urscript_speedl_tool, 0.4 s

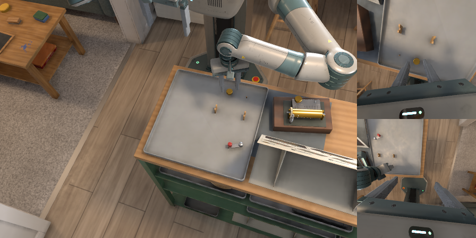R -142 769 764, 0 100 0, -90 0 43, 128. L 56 1050 690, 0 100 0, -100 0 -10, 46. Camera 1955, -12 87 47, 99 14 0

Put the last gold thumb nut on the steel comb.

speedl(in_tool([0.000, 0.000, 0.000, 0.00, 0.00, 0.00]), a=5) # right
rq_move(0) # right
speedl(in_tool([-0.001, -0.001, 0.012, 0.00, 0.00, 0.00]), a=5) # left
rq_move(158) # left
